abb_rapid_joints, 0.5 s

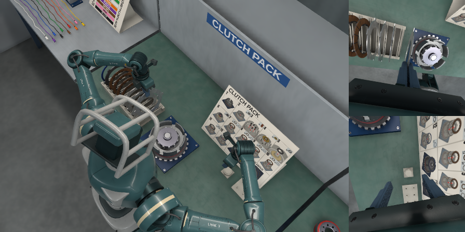R joints 100 52 -95 109 -78 81 -44, 439 -179 1047, 3 19 -98, 98 19 6, 72. L joints 111 79 -86 130 -66 99 59, 306 281 1117, 0 -14 -99, 7 -99 14, 2. Torso joints 430. Base. Camera -36 -442 2328, 27 40 -88, 82 -58 -1
T_ROB_R: MoveAbsJ [100.5,51.8,-94.6,109.1,-77.9,81.1,-44.4], vmax, fine, tool0;
T_ROB_R: g_MoveTo 72.2;
T_ROB_L: MoveAbsJ [111.3,79.4,-86.2,130.2,-65.7,99.4,58.7], vmax, fine, tool0;
T_ROB_L: g_MoveTo 2.2;
Set_torso [429.7];
Set_base [0.0,0.0,0.0];

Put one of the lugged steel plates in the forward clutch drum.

T_ROB_R: MoveAbsJ [98.6,42.8,-88.5,117.5,-76.6,70.5,-34.1], vmax, fine, tool0;
T_ROB_L: MoveAbsJ [109.0,88.7,-83.8,129.8,-53.1,86.2,50.5], vmax, fine, tool0;
T_ROB_L: g_MoveTo 0.3;
Set_torso [430.5];
Set_base [0.0,0.1,0.0];
